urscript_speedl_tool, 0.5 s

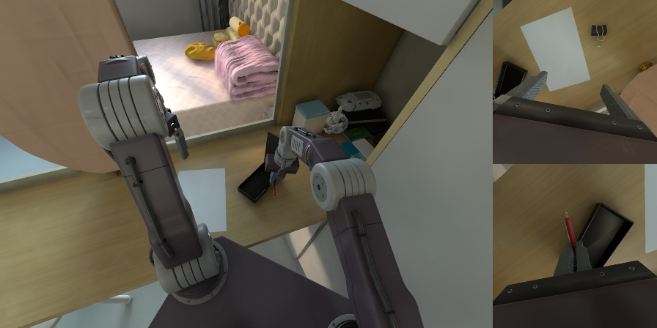R 111 688 459, -10 99 7, -99 -10 2, 9. L -253 506 465, 0 100 0, -90 0 43, 110. Camera 763, 0 78 62, 100 0 0

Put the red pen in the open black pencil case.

speedl(in_tool([-0.030, 0.078, 0.013, -0.05, -0.04, 1.15]), a=5) # right
rq_move(254) # right
speedl(in_tool([0.000, 0.000, 0.000, 0.00, 0.00, 0.00]), a=5) # left
rq_move(0) # left
